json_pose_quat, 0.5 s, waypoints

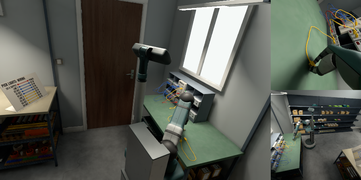R 579 340 16, 32 -18 -93, 51 86 2, 4, tips 16 32 125, 16 59 126, 7 44 67. Base. Camera -440 -445 918, 45 79 -41, 89 -45 10
{"arm": {"position": [0.579, 0.340, 0.016], "rotation": [0.182, 0.262, 0.947, -0.042], "gripper": 0.004, "thumb": [0.016, 0.032, 0.125], "index": [0.016, 0.059, 0.126], "middle": [0.007, 0.044, 0.067]}, "base": [0.000, 0.000, 0.000]}

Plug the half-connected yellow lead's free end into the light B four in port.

{"arm": {"position": [0.577, 0.339, 0.012], "rotation": [0.391, 0.057, 0.917, -0.061], "gripper": 0.000, "thumb": [0.016, 0.040, 0.123], "index": [0.017, 0.051, 0.125], "middle": [0.007, 0.044, 0.066]}, "base": [0.000, 0.000, -0.001]}
